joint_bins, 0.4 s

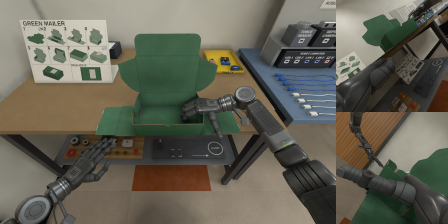R joints 58 28 -37 68 109 -77 -76, 560 -93 782, 1 51 -86, -3 86 51, 64, tips 122 2 32, 21 80 125, 4 81 125, -13 81 122, -28 83 109. L joints -20 49 -2 119 84 -11 -45, 409 253 686, 50 -30 -82, -70 42 -58, 42, tips 56 -91 68, 27 -143 97, 4 -154 102, -18 -145 98, -39 -123 85. Torso joints 180. Base. Head 0 37. Camera 160 1 1262, 69 0 -73, 0 -100 0

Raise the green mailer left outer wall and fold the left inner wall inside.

128 128 128 128 128 128 128 168 128 128 128 128 128 128 128 128 128 128 128 128 128 128 128 143 125 146 141 76 87 193 114 126 129 128 128 128 128 128 128 128 128 128 128 128 128 128 128 128 128 128 128 128
